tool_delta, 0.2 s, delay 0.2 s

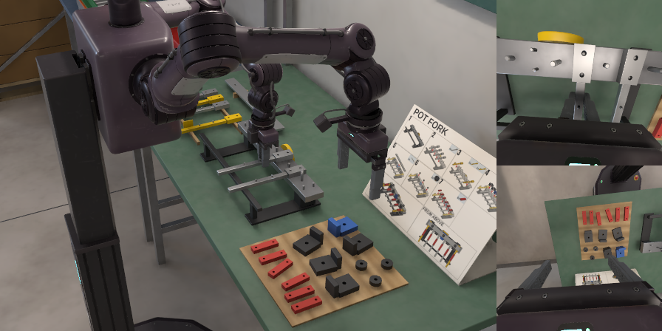R 204 720 1044, 0 100 0, -40 0 92, 110. L 20 1004 1553, -1 100 0, 40 0 -92, 15. Base. Camera 1084, -1 55 84, 100 3 0

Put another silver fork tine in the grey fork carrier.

R500500500500500500500 L499501508500500500485 B500500500
